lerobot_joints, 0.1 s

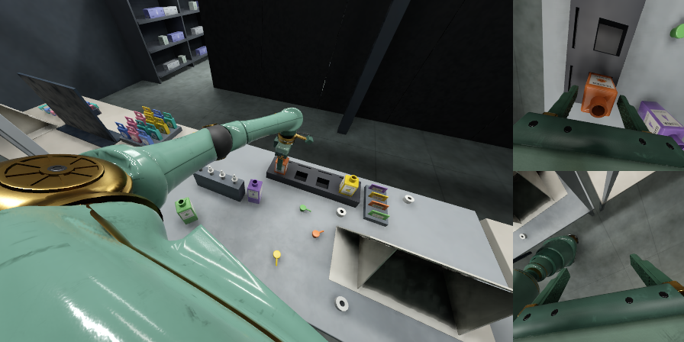R joints 109 13 67 106 23 131 8, 200 -584 439, 0 0 -100, 0 -100 0, 110. L joints 65 26 -60 49 91 -102 -25, 587 296 97, 0 1 -100, -97 -26 0, 72. Torso joints 401. Base. Head 39 49. Camera 106 49 635, 51 42 -75, 63 -77 0
{"right_j1.pos": 109.2, "right_j2.pos": 13.0, "right_j3.pos": 67.3, "right_j4.pos": 105.7, "right_j5.pos": 22.8, "right_j6.pos": 130.7, "right_j7.pos": 8.5, "right_grip.pos": 100, "left_j1.pos": 64.6, "left_j2.pos": 26.0, "left_j3.pos": -59.5, "left_j4.pos": 49.3, "left_j5.pos": 90.8, "left_j6.pos": -102.1, "left_j7.pos": -25.4, "left_grip.pos": 65, "t1.pos": 400.8, "forward.pos": 0.0, "left.pos": 0.0, "turn_left.pos": 0.0, "pan.pos": 39.3, "tilt.pos": 48.7}

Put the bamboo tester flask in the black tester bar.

{"right_j1.pos": 109.2, "right_j2.pos": 13.0, "right_j3.pos": 67.3, "right_j4.pos": 105.7, "right_j5.pos": 22.8, "right_j6.pos": 130.7, "right_j7.pos": 8.5, "right_grip.pos": 100, "left_j1.pos": 66.5, "left_j2.pos": 27.9, "left_j3.pos": -58.9, "left_j4.pos": 53.9, "left_j5.pos": 94.5, "left_j6.pos": -108.1, "left_j7.pos": -20.6, "left_grip.pos": 65, "t1.pos": 400.8, "forward.pos": -0.2, "left.pos": 0.1, "turn_left.pos": 0.0, "pan.pos": 39.2, "tilt.pos": 48.7}
